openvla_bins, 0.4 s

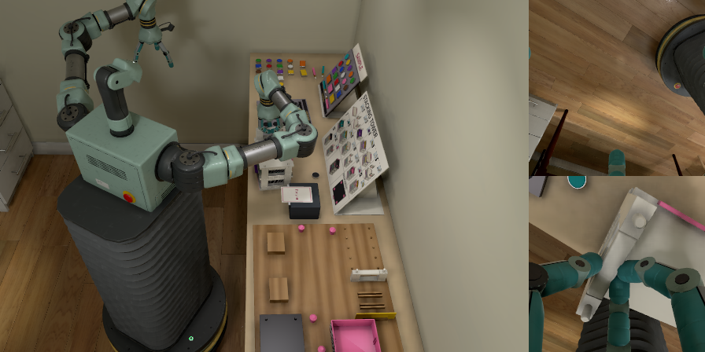R 23 -181 1802, 6 61 79, 9 79 -61, 10, tips 0 -22 145, 8 5 144, -5 6 144. L -448 -480 1891, -2 68 74, 88 36 -31, 142, tips 0 82 147, 71 -41 147, -71 -41 147. Base. Camera 1391, 2 -67 -74

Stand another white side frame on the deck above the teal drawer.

128 117 116 128 128 128 56 128 119 128 140 135 130 114 136 129 128 128 128 128 128 128 255 128 128 128 128 128 128 128 128 128 128 128 128
